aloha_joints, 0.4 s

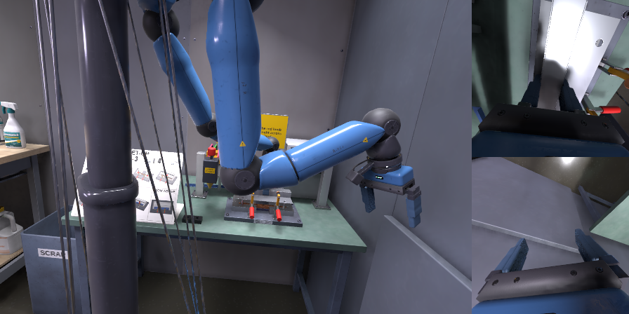R joints 29 0 119 0 -99 -23, 442 -413 280, 31 -17 -94, 12 98 -14, 94. L joints -7 24 57 0 -81 150, 562 160 100, 0 0 -100, -60 -80 0, 38. Torso joints 844. Base. Camera -191 -634 528, 56 79 -25, 82 -56 8
[-0.115, 0.410, 1.001, -0.002, -1.415, 2.616, 0.40, 0.500, 0.003, 2.080, 0.001, -1.721, -0.402, 1.00, 0.844, 0.000, 0.000, 0.000]

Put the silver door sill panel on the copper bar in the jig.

[-0.114, 0.412, 0.975, -0.001, -1.393, 2.616, 0.02, 0.502, 0.002, 2.081, 0.002, -1.721, -0.403, 1.00, 0.845, 0.000, 0.000, 0.000]
